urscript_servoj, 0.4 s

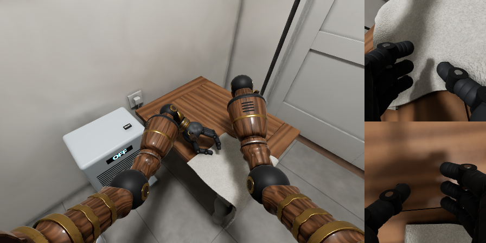R joints 46 -6 60 -21 -96 134, 724 -244 508, 17 -28 -95, -70 -71 8, 33, tips 0 -26 145, 23 25 146, 0 25 146, -23 25 146. L joints 42 -14 45 46 -98 -63, 588 -102 482, -30 -79 -53, -38 61 -69, 26, tips 0 23 145, 23 -21 146, 0 -21 146, -23 -21 146. Torso joints 379. Head 3 46. Camera 131 4 1104, 70 3 -72, 5 -100 0
servoj([0.7987, -0.1035, 1.0490, -0.3661, -1.6797, 2.3362]) # right
rq_move(187) # right
set_thumb([0.000, -0.026, 0.145]) # right
set_index([0.023, 0.025, 0.146]) # right
set_middle([0.000, 0.025, 0.146]) # right
set_ring([-0.023, 0.025, 0.146]) # right
servoj([0.7284, -0.2505, 0.7813, 0.8084, -1.7028, -1.1010]) # left
rq_move(203) # left
set_thumb([0.000, 0.023, 0.145]) # left
set_index([0.023, -0.021, 0.146]) # left
set_middle([0.000, -0.021, 0.146]) # left
set_ring([-0.023, -0.021, 0.146]) # left
set_torso([0.379])
set_head([0.0497, 0.7980])

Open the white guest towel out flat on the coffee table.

servoj([0.6797, 0.0310, 1.3117, -0.0192, -1.8065, 2.3221]) # right
rq_move(113) # right
set_thumb([0.000, -0.045, 0.145]) # right
set_index([0.023, 0.043, 0.146]) # right
set_middle([0.000, 0.043, 0.146]) # right
set_ring([-0.023, 0.043, 0.146]) # right
servoj([0.7277, -0.2504, 0.7756, 0.8073, -1.6992, -1.1022]) # left
rq_move(189) # left
set_thumb([0.000, 0.029, 0.146]) # left
set_middle([0.000, -0.022, 0.147]) # left
